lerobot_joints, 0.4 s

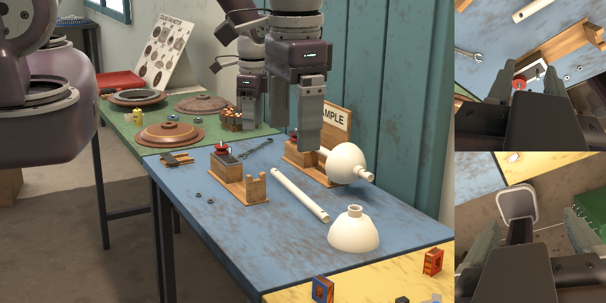R joints 0 18 16 115 0 30 0, 397 -191 1134, 0 0 -100, 0 -100 0, 94. L joints 20 56 28 58 0 39 -55, 519 359 968, -1 0 -100, -58 -81 0, 46. Torso joints 889. Camera 125 -855 1368, 25 90 -35, 96 -27 -2
{"right_j1.pos": 0.5, "right_j2.pos": 18.2, "right_j3.pos": 16.4, "right_j4.pos": 115.2, "right_j5.pos": -0.2, "right_j6.pos": 30.2, "right_j7.pos": -0.4, "right_grip.pos": 100, "left_j1.pos": 20.2, "left_j2.pos": 55.9, "left_j3.pos": 28.1, "left_j4.pos": 57.6, "left_j5.pos": -0.4, "left_j6.pos": 38.7, "left_j7.pos": -55.4, "left_grip.pos": 49, "t1.pos": 889.3}

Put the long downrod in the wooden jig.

{"right_j1.pos": 0.5, "right_j2.pos": 18.2, "right_j3.pos": 16.4, "right_j4.pos": 115.2, "right_j5.pos": -0.1, "right_j6.pos": 30.2, "right_j7.pos": -0.4, "right_grip.pos": 100, "left_j1.pos": 15.8, "left_j2.pos": 60.3, "left_j3.pos": 24.8, "left_j4.pos": 52.8, "left_j5.pos": -0.2, "left_j6.pos": 42.0, "left_j7.pos": -68.4, "left_grip.pos": 49, "t1.pos": 889.3}
